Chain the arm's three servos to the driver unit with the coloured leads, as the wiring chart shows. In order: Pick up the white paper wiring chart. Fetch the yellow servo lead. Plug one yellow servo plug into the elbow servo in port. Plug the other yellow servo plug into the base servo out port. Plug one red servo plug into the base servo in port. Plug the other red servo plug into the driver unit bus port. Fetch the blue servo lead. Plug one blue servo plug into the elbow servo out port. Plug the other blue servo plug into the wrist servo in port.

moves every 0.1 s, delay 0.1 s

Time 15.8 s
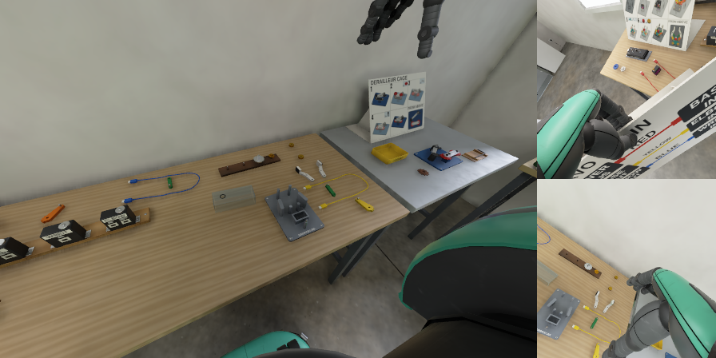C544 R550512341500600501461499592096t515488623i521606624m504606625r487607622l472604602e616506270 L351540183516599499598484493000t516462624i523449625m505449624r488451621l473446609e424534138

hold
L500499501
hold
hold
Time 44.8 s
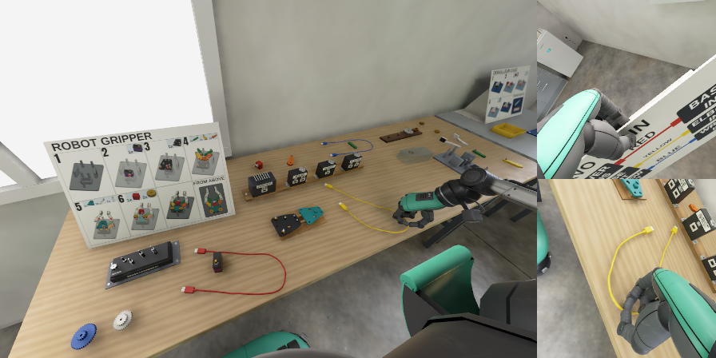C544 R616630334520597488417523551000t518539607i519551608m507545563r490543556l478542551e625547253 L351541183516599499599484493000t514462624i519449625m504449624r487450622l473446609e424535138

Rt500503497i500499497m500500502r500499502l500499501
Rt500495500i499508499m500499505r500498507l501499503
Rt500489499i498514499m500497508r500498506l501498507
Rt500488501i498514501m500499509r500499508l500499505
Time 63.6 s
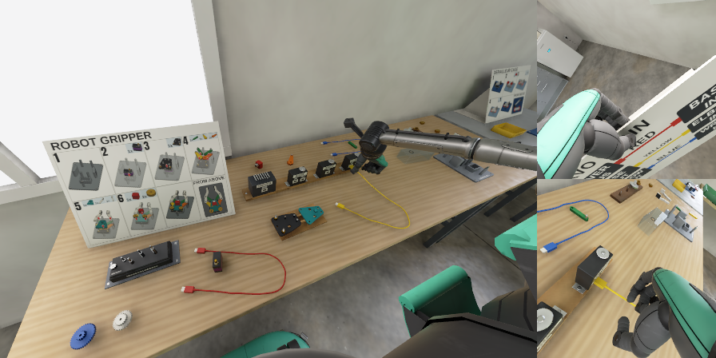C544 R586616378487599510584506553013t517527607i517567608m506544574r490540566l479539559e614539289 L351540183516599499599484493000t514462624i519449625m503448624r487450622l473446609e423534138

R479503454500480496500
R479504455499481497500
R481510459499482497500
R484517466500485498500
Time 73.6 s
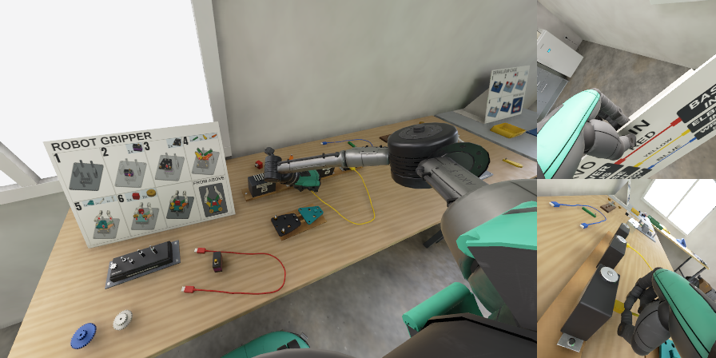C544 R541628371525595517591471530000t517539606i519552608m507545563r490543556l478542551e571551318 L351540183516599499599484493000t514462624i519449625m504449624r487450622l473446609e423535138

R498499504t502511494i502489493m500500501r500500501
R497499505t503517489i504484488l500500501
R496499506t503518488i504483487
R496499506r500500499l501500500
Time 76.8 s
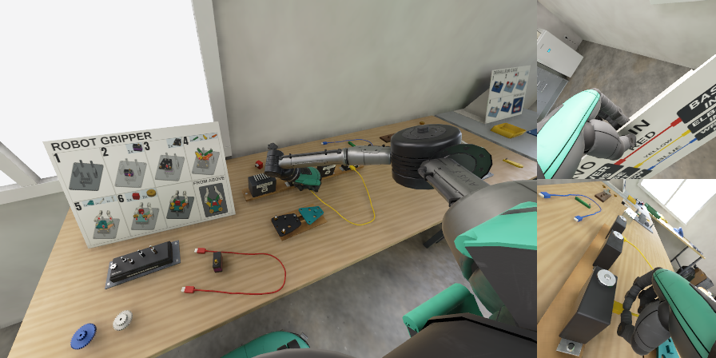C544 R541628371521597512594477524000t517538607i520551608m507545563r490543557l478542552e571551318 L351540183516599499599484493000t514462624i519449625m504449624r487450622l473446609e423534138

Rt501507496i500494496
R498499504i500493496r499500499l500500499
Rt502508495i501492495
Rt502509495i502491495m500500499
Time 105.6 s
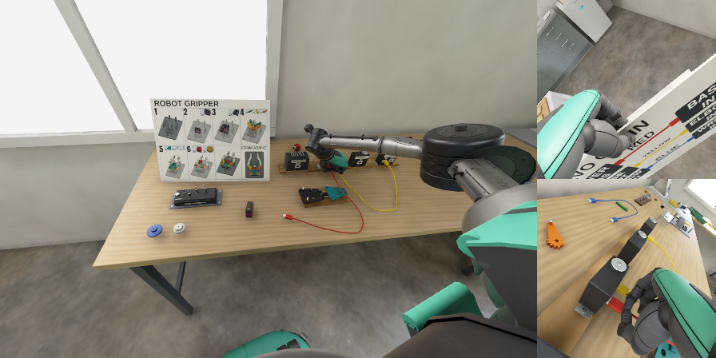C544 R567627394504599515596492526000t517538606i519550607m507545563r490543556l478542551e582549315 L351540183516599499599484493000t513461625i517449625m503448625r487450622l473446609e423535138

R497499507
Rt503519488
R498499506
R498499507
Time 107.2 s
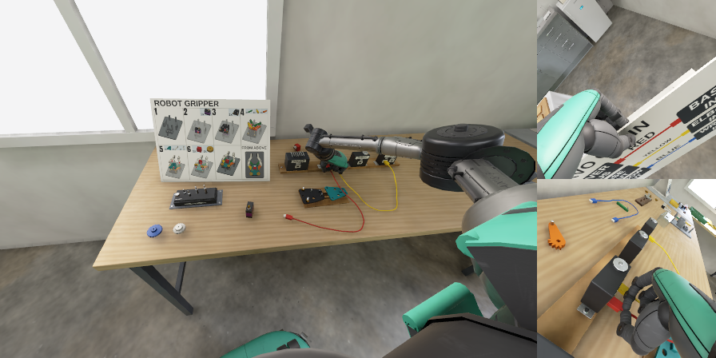C544 R567627394505599515596492525000t518538607i522550608m507545562r490543556l478542551e582549314 L351540183516599499599484493000t513462625i517449625m503448625r487450622l473446609e423535138

R498500502501500489500t499494499i496511500m499501508r500498508l501498507
R499499501501500489500t500493500i498512500m500499509r500499505l500499505 Lt503480492i502515494
R500499500501500493500t500494501i498511501m500500505l500499503
R501500499t500498500i499505500m500499504r500500502l500500502
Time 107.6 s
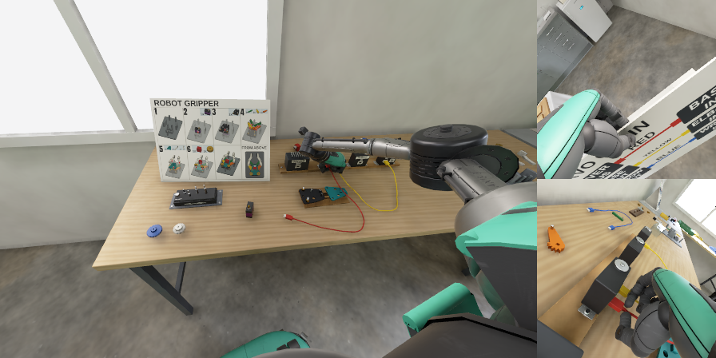C544 R567627394518597516594478525006t517532606i518561607m506544572r490541563l479540557e578550316 L351540183516599499598484493000t513461625i518449626m503448625r487450622l473446609e423535137

Ri499500500
Rt500501500i500498500m500500501r500500502l500500502
R500500500r500500502
R500498500
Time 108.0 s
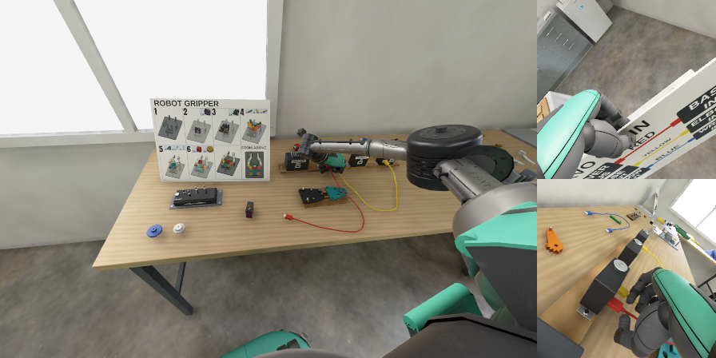C544 R567627394519597517594477525007t517531606i518563608m506543574r490541565l479539559e578550316 L351540183516599499599484493000t514461625i519449626m503448625r487450622l473446609e423535138

R500491499l500500501
R501481499
R501474499
R500473498
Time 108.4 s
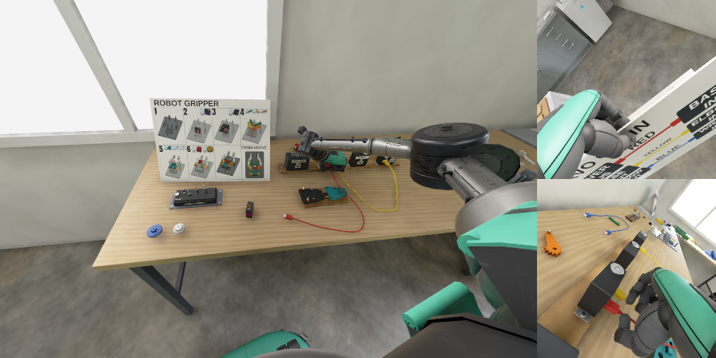C544 R567622394519597517594477525007t517532606i518563608m506544574r490541566l478539560e581548315 L351540183516599499599484493000t514461625i519449626m503448625r487450622l473446609e423535138

R500482499
R500493500
hold
hold
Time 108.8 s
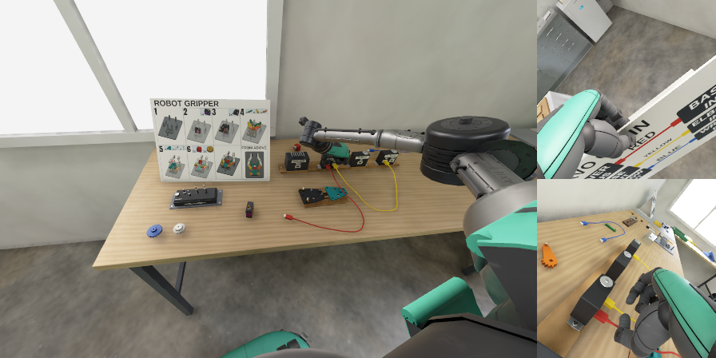C544 R567615393519597517594477525007t517532606i518563608m506544574r490541566l478539560e582546315 L351540183516599499599484493000t514461625i519449626m503448625r487450622l473446609e423535138

R493500490499495500500t500496500i500504500e506495498
R486500479497490501500
R480500470496486502500t500496500
R477502466495484503500
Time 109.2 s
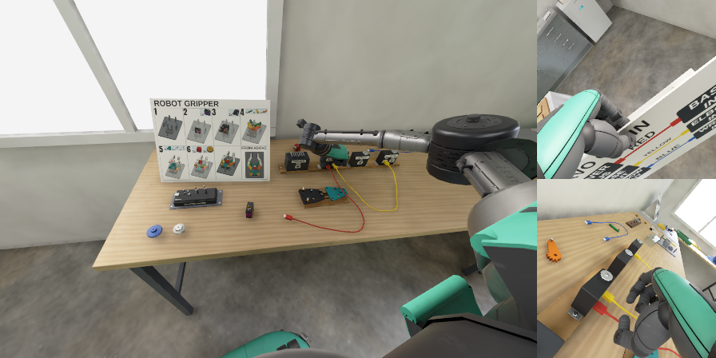C544 R563616388517597516592479534011t517529606i518566608m506544574r490541566l478539560e587544312 L351540183516599499598484493000t514461625i519449626m503448625r487450622l473446609e423535138

R475502465495483503500
R474501466495482503500
R474501466495482504500
R475501465495482504500e513496491
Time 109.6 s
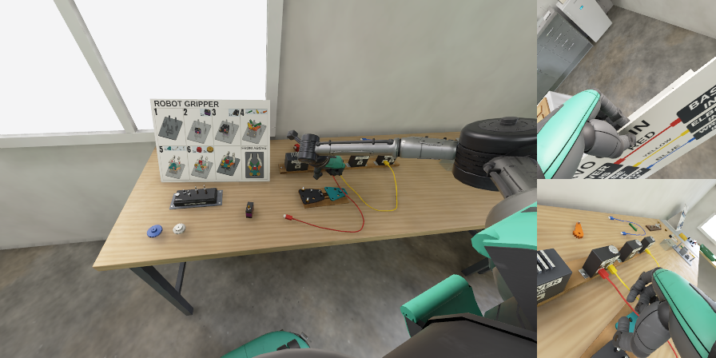C544 R552616374509599513581485557013t517527606i518567608m506544574r490541566l478539560e595543308 L351540183516599499599484493000t514461625i519449626m503448625r487450622l473446609e423535138

R475502465496483504500e512495492
R475501465497483504500
R475502465497482504500
R475501465497482504500
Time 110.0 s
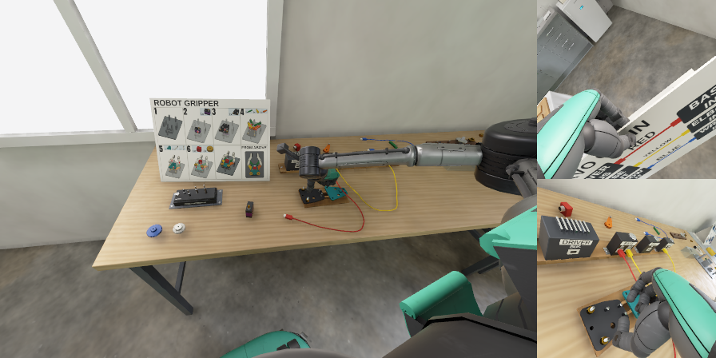C544 R541617359501599510564491576013t517527606i518567608m506544574r490541566l478539560e600542304 L351540183516599499598484493000t514461625i519449626m503448625r487450622l473446609e423535138

R475502465497482504500
R475503466497483505500
R478510470498485504500
R483518476498487503500
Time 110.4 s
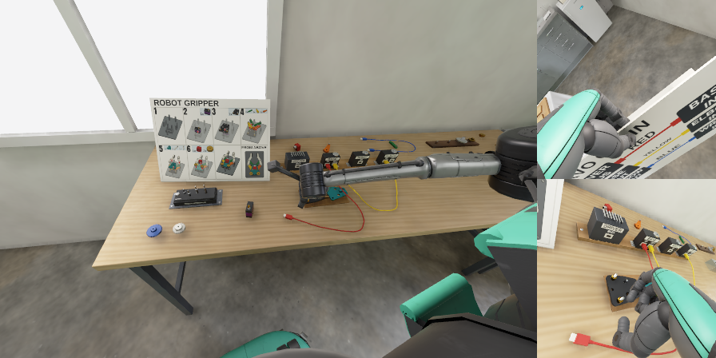C544 R531618344494600506544497590013t517527606i518567608m506544574r490541566l478539560e602543302 L351540183516599499599484493000t514461625i519449626m503448625r487450622l473446609e423535138

R490524485499492502500e496505503
R496524494e494504505
R500515500
hold
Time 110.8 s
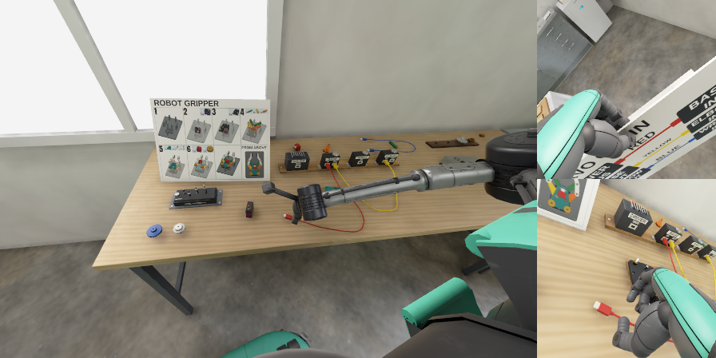C544 R527627339491600504535499594013t517527606i518567608m506544574r490541566l478539560e600545304 L351540183516599499599484493000t514461625i519449626m503448625r487450622l473446609e423535138

hold
R500500500
R500501500
R499505501499499500500
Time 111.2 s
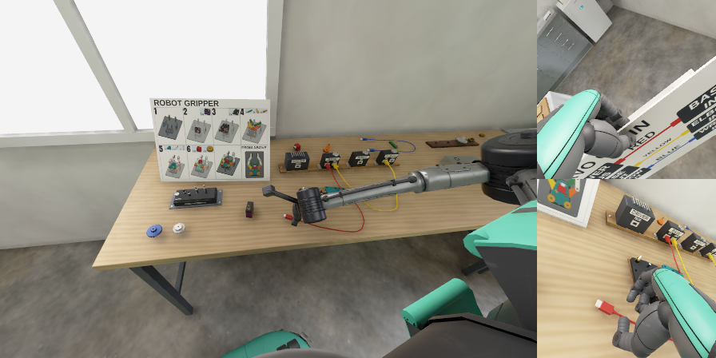C544 R527628339491600504535499594013t517527606i518567608m506544574r490541566l478539560e600545304 L351540183516599499599484493000t514461625i519449626m503448625r487450622l473446609e423535138

R499510502499497501500
R498514503499497501500
R499516502500498501500
R499513501
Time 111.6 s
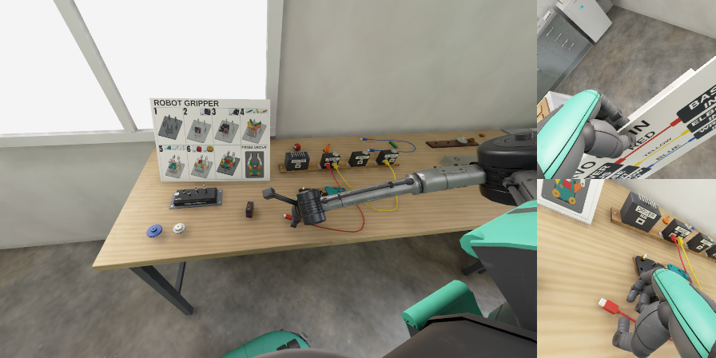C544 R526632340490599503532501595013t517527606i518567608m506544574r490541566l478539560e599547304 L351540183516599499599484493000t514461625i519449626m503448625r487450622l473446609e423535138

R500509500500499500500
R500505500
hold
R501503499
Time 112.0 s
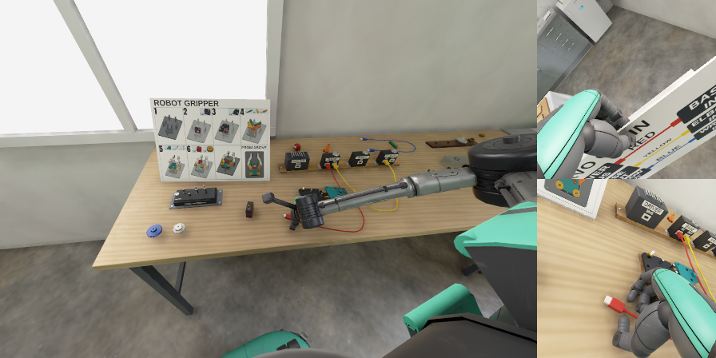C544 R526635340490599503531500595013t517527606i518567607m506544574r490541566l478539560e598548305 L351540183516599499599484493000t514461625i519449626m503448625r487450622l473446609e423535138

Ri499500501 Li501515494m501502499
R501502499
Lt502480492i500514494
Rt500500501 Li496509497m500503499
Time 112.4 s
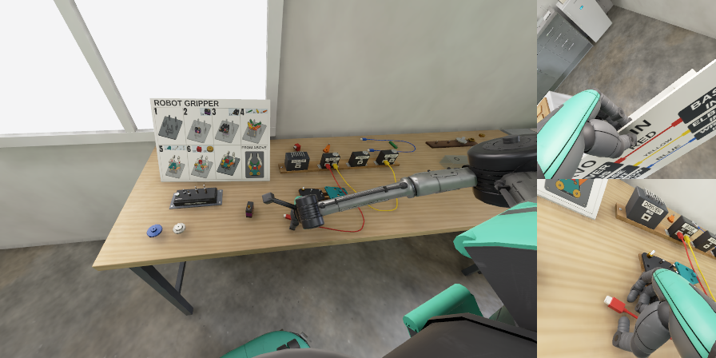C544 R526635340490599503531500595013t517527606i517567607m506544574r490541566l478539560e598548305 L351540183516599499599484493000t516462625i525450626m504448625r487449622l473446609e423535138

Li496506498r501504498
Rt500502501i500498501 Ll503501500
Rt500505500i500495500 Li498511495l500501500
hold
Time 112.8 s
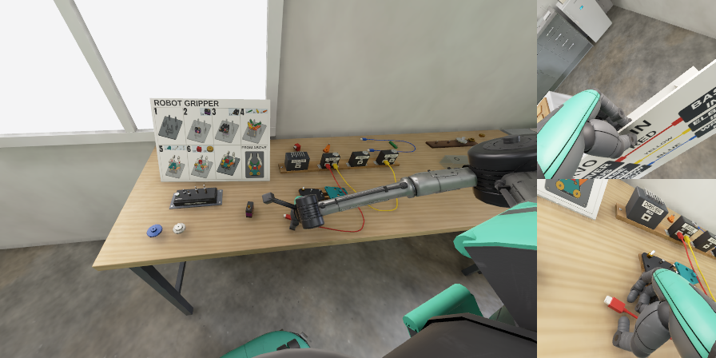C544 R526635340490599503531500595012t517528606i517567607m506544574r490541566l478539560e598548305 L351540183516599499598484493000t516461625i523448626m504448625r487450622l473446609e423535138

R501502500i501495500
R501501500i500496500
Ri500496501
Rt500502500i500496501
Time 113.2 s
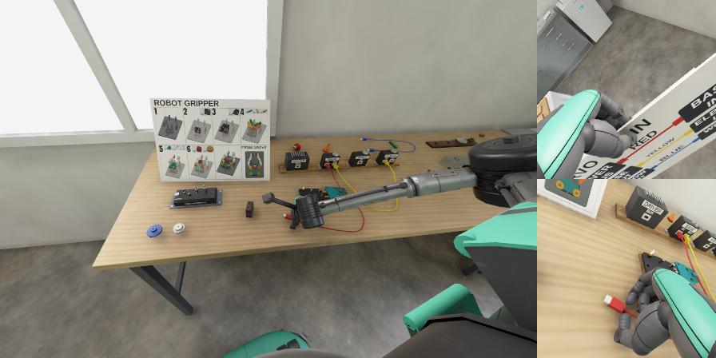C544 R526635340490599503531500595005t517532606i518560607m506544574r490541566l478539560e598548305 L351540183516599499599484493000t516461625i523448626m504448625r487450622l473447609e423535138

Rt500503500i500496501
R500502499t500503500i500495500
Rt500503500i501495500
Rt500503500i501495500
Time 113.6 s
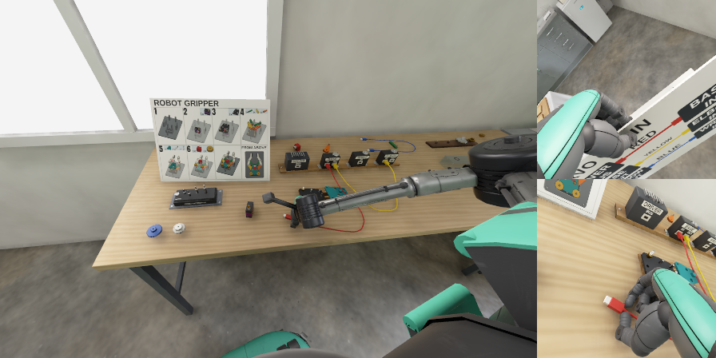C544 R526635340490599503531500595000t517535606i519556608m506544574r490541566l478539560e598548305 L351540183516599499599484493000t516461625i523448626m504449625r488450622l473447609e423535138

Rt500503500i500496500
Rt500503500i500496500
R501501500i500496499
Rt500504500 Li497513495r500502499
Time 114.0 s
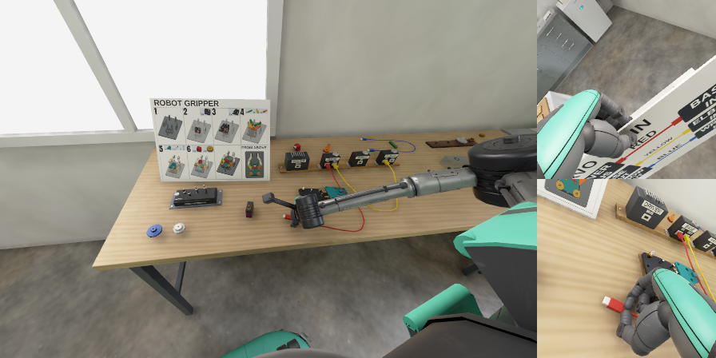C544 R526635340490599503531500595000t517538606i519552608m506544574r490541566l478539560e598548305 L351540183516599499599484493000t516461625i523448626m504449625r488450622l473447609e423535138

Ri501495499
Rt500505500
R501502500t500502499i500498499
R501502500t501505497i501495497m500500497r500500498l501500498
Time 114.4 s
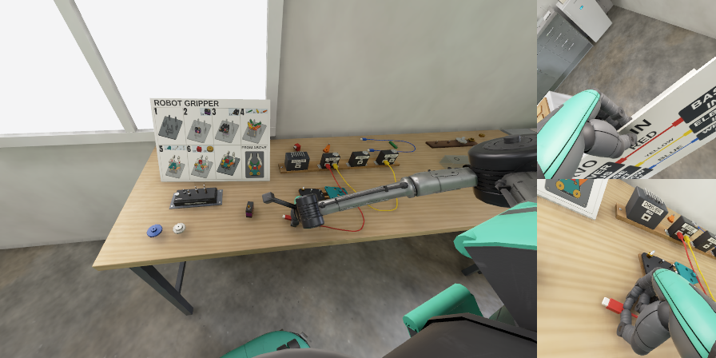C544 R526635340490599503531500595000t517538607i519551609m506544574r490541566l478539560e598548305 L351540183516599499599484493000t516461625i523448626m504449625r487449622l473447609e423535138

Rt501508495i501493495r500500497
R501501500m500500497l501500497
Rm500500497r500500497
Rt501507497m500500497r500500497l501500498
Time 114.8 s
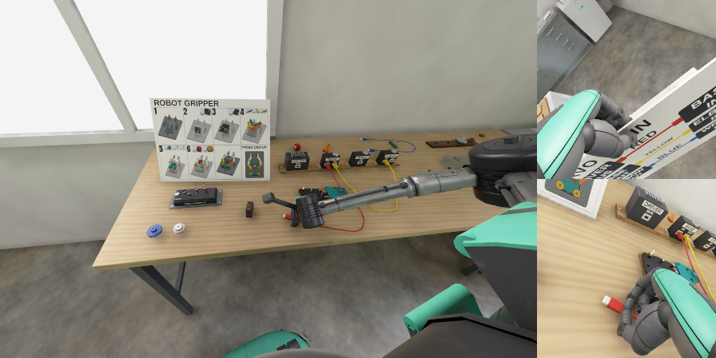C544 R526635340490599503531501595000t517539606i519551608m506544571r490541563l479539557e598548305 L351540183516599499599484493000t516461625i523448626m504449625r487449622l473447609e423535138

Rt501505498i501495497m500500497l500500498
Rt501506497m500500497r500500497l500500498
R501498500500501500500t501507497i501494496m500500497l500500498 Lt500481492i496514494r501503499
R502486502500504500500m500500497r500500497l500501498
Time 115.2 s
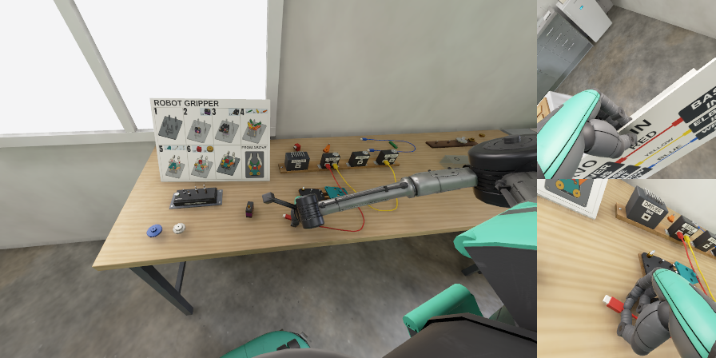C544 R526635340490599503531501595000t517538606i519551608m506544567r490541560l479540555e599548305 L351540183516599499599484493000t516461625i523448626m504449625r487449622l473447609e423535138

R504472504501508499500t501506497m500500497l500501498
R506459506501513499500i501495497r499501498l500501498 Li499515493m501503498
R507454508501516499500i501494496m500501498
R508458513501518499500t501507497l500501499
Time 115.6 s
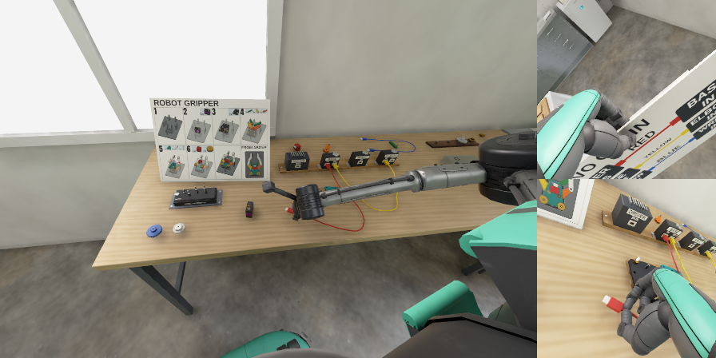C544 R528622342491599505544499590000t517539606i519551608m506544564r490541557l479541552e600544303 L351540183516599499599484493000t513462624i517449625m504449625r488451622l473447609e423535138

R509466517501518499500i501493496r500501499l500501499e496489505 Li503516494
R509473521501519499500e492490508
R509477523501520499500t501507496r500501499
R509482523502520499500t501506497i501494496r500501499
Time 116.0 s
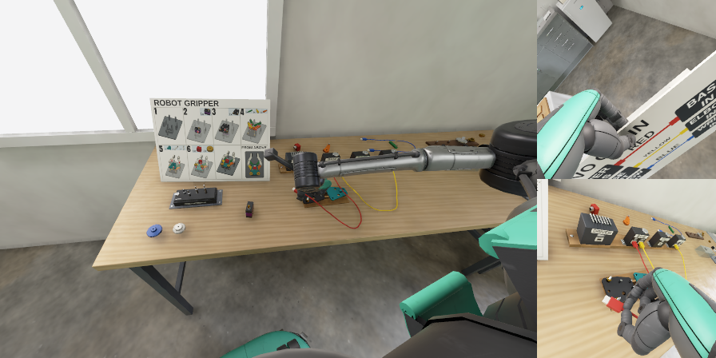C544 R532609349494599509566498575000t517539607i519551608m506545563r490542556l478542551e598540306 L351540183516599499599484493000t513462624i517449625m504449624r488451622l473447609e423535138

R509486522502519499500t501504498i501496497
R508491520502519500500m500500501r500500501l501500501
R507496519502520500500m500499502r500500502l501499502
R505501517503520500500i501496498m500499503r500499503
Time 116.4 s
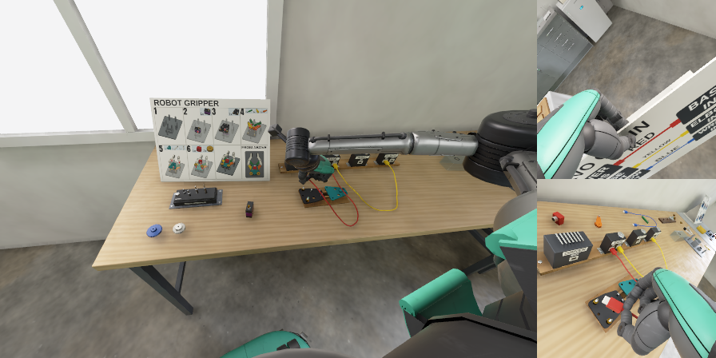C544 R535604358497599512584496554000t517538607i519551608m506545563r490542556l478542551e593540310 L351540183516599499599484493000t513462624i517450625m504449624r488450622l473447609e423535138

R505504516503519501500
R505508514503519501500l500500501e484502509
R505513514503519501500t501504498m500500501
R504523513503519501500 Lt504479492i502516493r500501499
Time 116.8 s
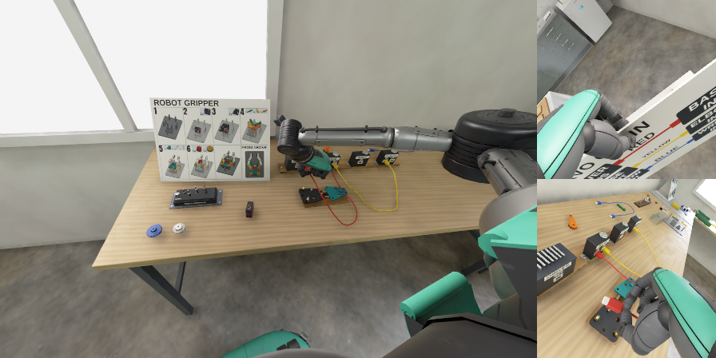C544 R537606364499599516595496531000t517538607i520551609m506544566r490541559l479541553e588541312 L351540183516599499599484493000t513462624i517450625m504449624r488450622l473447609e423535138

R504532512502519501500
R503532510502515501500t501505498i501495497 Li501514494
R502525508502511501500t501505497i501494496m500500499r500501499l500500499 Li497509496
R502514504t501506497m500501498r500501498 Lt501479492i497508497l503501499
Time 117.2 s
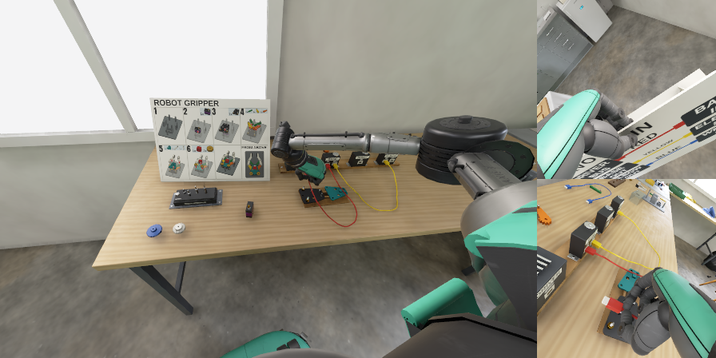C544 R539618369502598519600497504000t517538607i520551609m506544567r490542559l478541553e579548315 L351540183516599499598484493000t515463625i522451625m505449624r487448622l473447609e423535137

R501504501501502500500t501505497m500500497l500501498 Li499511495l500501500
Rt501504498i500496497m500500499l500500499 Li499514494l499500500
Rm500500501r500500501l501500501
hold
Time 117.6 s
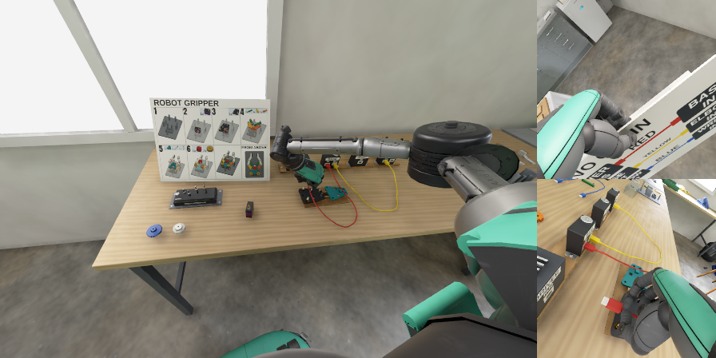C544 R539620370503598520600497501000t517538607i520551608m506544564r490542557l478541552e578549316 L351540183516599499599484493000t516461624i522448626m505448624r487450621l473448609e423535138

R501500500m500500502
Rr500499501
R499502505499499501500
R497505511498497502500
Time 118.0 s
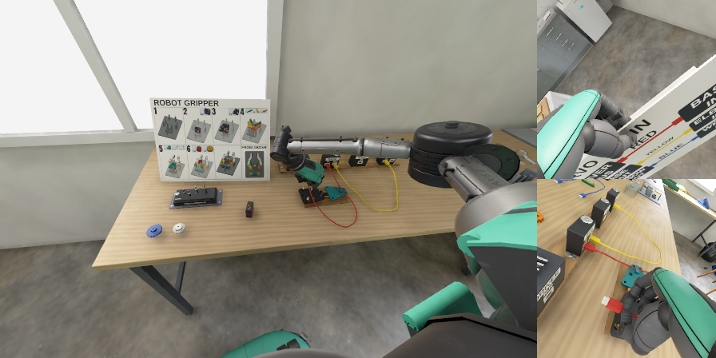C544 R539620370503598520600497501000t517538607i520551608m506544566r490542559l479541553e578549316 L351540183516599499599484493000t515461624i522448626m505448624r487449622l472447609e423535138

R496508517497495502500
R496510521497494502500
R496510523498495502500
R497509523499497502500i500495497e484502504
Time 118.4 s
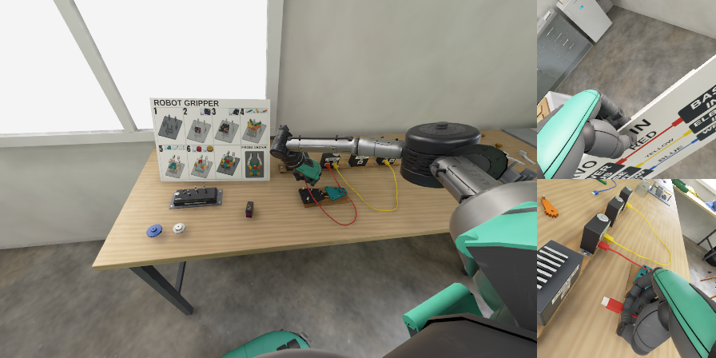C544 R537624377499599516600500508000t517538607i520551608m506544567r490541559l479541553e574550317 L351540183516599499599484493000t516461624i522448626m505448624r487449622l472447609e423535138

R497507519t501505498m500500499r499501499e484501504
R498504515t501506497i501494496m500500498r499501498l500500499
R499502508500500500500i501495497m500500497l500500498
Rt501504498i501496497m500500498l500500499
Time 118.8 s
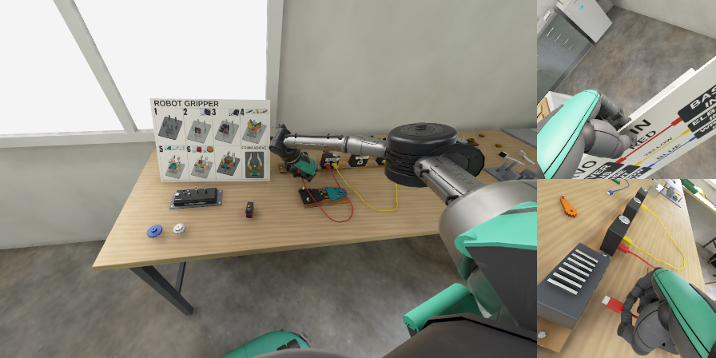C544 R536627385497599515600501509000t517539607i520551608m506544565r490542558l478541553e568551318 L351540183516599499599484493000t515461624i522448626m505448624r487449622l472447609e423535138

Rm500500501
R501500500r500500501l500500501
Rm500500502
Ri500496498r500500502l501499502
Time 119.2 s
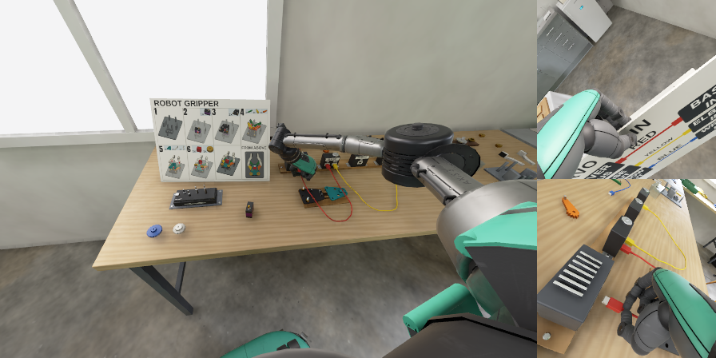C544 R536627385497599515600501509000t517539607i520552608m506544565r490542558l478541552e568551318 L351540183516599499599484493000t515461624i522448626m505448624r487449622l472447609e423535138

Rm500500501
hold
hold
hold
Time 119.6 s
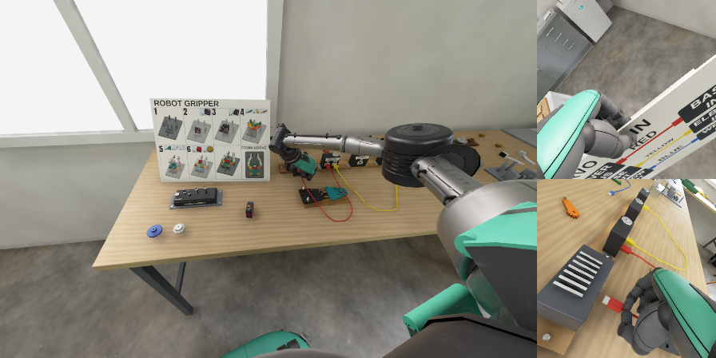C544 R536627385497599515600501509000t517538607i519552608m507544566r490542559l479540554e568551318 L351540183516599499599484493000t515461624i522448626m505448624r487449622l472447609e423535138

R500500501500499500500
R500500503501497500500
R500500505502496500500
R500499506502497500500
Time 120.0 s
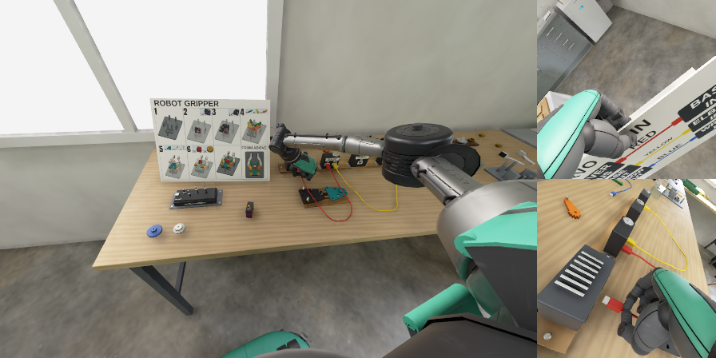C544 R536627386497599516599501512000t517538607i519552608m507544566r490542559l479540554e568551318 L351540183516599499599484493000t515461624i522448626m505448624r487449622l472447609e423535138

R499499506501498500500
R499500505
R499500505
R500500504 Lt500481493i498515494
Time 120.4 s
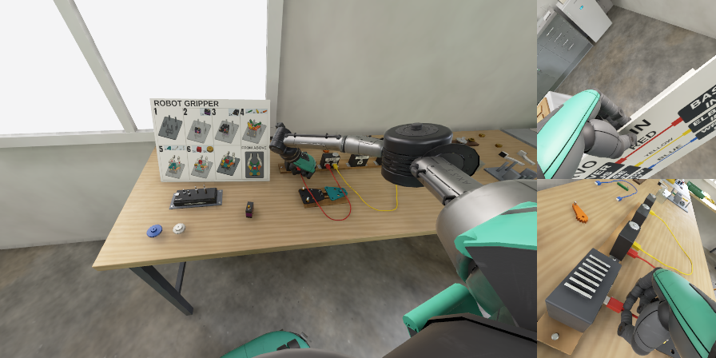C544 R536627388497599517599501514000t517538607i519552608m507544566r490542559l479540554e567551319 L351540183516599499599484493000t515461624i522448626m505448624r487449622l472447609e423535138

hold
Ri501495497
Rt501505498m500500499r500500499l500501499
Rt501506497i501494496m500500498r500500498l500501498
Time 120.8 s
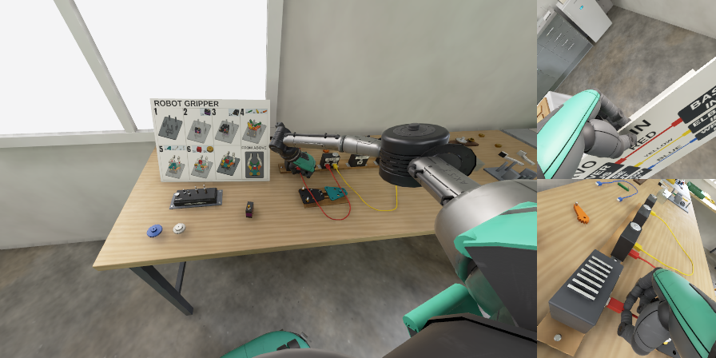C544 R536627389497599517599501514000t517538607i519552608m507544566r490542559l479540554e567551319 L351540183516599499599484493000t515462625i521449626m505448624r487449622l472447609e423535138

R500500502t502508496i502492495
R500499504t503513492i503487491
R499499505t503519488i504482487
R499499506m500501499r500501499
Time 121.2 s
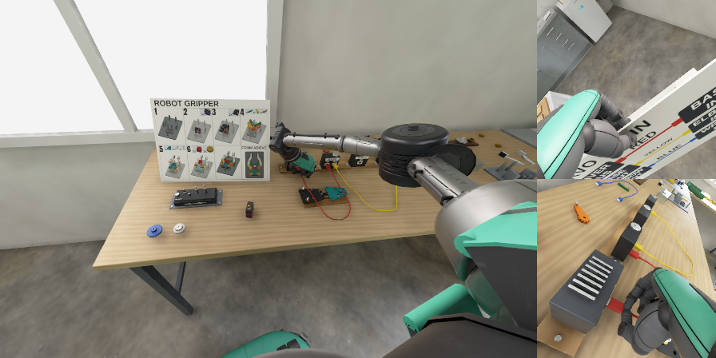C544 R536627389497599517599501514000t517539606i519551608m507544564r490542558l478541552e566551319 L351540183516599499599484493000t515462625i521449626m505448624r487449622l472447609e423535138

R499500506t503518488i504483487l500501499
Rr500501498
R499500506m500500499
R499500507
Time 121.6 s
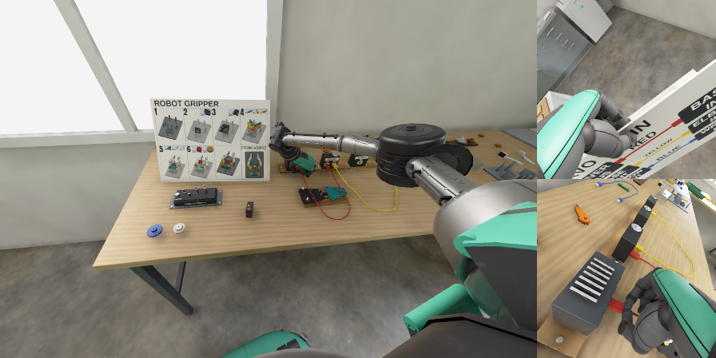C544 R535627390497599517599501514000t517540606i519551608m507545563r490543556l478542551e565552319 L351540183516599499599484493000t515462625i521449626m505448624r487449622l472447609e423535138

hold
R498500506
R499499505
R499499506
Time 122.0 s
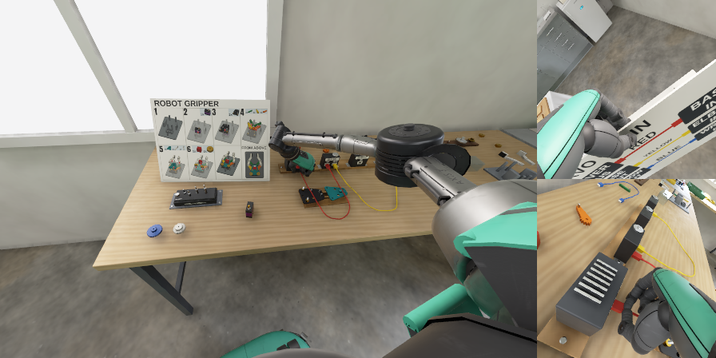C544 R535627391497599517599501514000t517540606i519551608m507545563r490543556l478542551e564552319 L351540183516599499599484493000t515462625i521449626m505448624r487449622l472447609e423535138

hold
R500499507
hold
hold
